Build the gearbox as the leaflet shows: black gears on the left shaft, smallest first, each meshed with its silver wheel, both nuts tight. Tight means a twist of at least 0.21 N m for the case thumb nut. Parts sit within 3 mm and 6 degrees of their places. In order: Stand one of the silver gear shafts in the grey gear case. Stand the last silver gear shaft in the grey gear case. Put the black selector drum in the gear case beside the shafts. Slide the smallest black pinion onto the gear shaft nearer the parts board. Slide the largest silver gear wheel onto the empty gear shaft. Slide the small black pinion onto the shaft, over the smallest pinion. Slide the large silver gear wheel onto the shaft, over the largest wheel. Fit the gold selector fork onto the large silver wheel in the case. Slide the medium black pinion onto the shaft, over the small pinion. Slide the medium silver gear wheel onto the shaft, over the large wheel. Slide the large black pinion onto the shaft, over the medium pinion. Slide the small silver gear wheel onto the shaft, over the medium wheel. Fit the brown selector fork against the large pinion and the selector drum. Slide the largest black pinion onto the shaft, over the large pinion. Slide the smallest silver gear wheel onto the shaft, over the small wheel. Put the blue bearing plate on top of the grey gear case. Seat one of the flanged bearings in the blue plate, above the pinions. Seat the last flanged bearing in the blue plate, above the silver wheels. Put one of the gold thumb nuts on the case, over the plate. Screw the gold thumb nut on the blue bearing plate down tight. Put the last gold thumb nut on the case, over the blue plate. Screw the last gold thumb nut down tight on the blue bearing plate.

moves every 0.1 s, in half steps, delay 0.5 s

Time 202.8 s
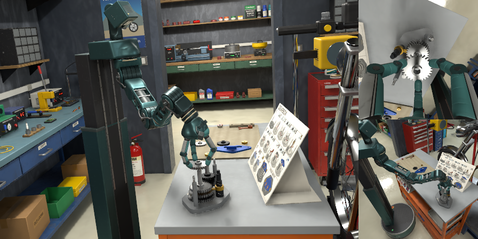C513 R505615573500600500406500534056t500464651i530517652m467519652e466585635

hold
hold
R499498502
hold
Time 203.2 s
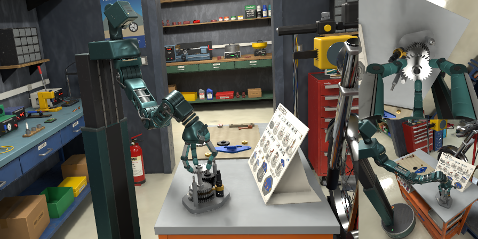C513 R505618573500600500406500534056t500464651i530517652m467519652e465586635

R500510500
R500530500
R500540500
R500536500
R500528500
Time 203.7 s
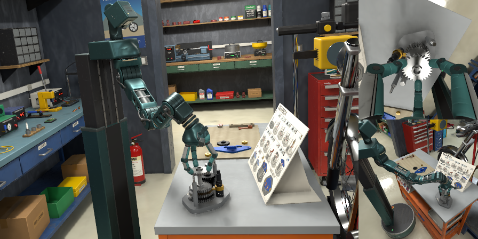C513 R505620572500600500406500534056t500464651i530517652m467519652e465587636

R500522500
R500512500
hold
hold
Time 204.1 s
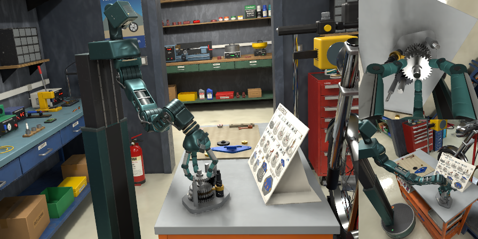C513 R505626572500600500406500534056t500464651i530517652m467519652e465589636

hold
R500498503t500520493i477487489m526485489
Rt500510498i488493496m515492496
Rt500498500i502501500m501499499
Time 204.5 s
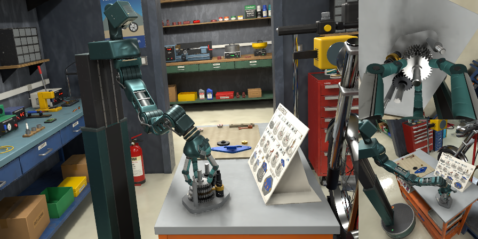C513 R505631572500600500406500534056t500464651i530517652m467519652e464591637

R502494501t500493501i507504501m496502500
R502478501t500492501i508505501
R502460501t500495501i506503501m495503501
R501444498t500499500i502501500m498501501
R502434497502500501500
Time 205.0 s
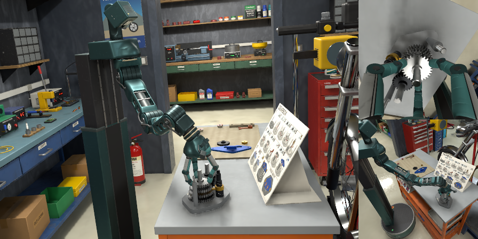C513 R505631572500600500406500534056t500464652i530518652m467519652e464591638

R506434492
R508440489
R507454488
R503466490
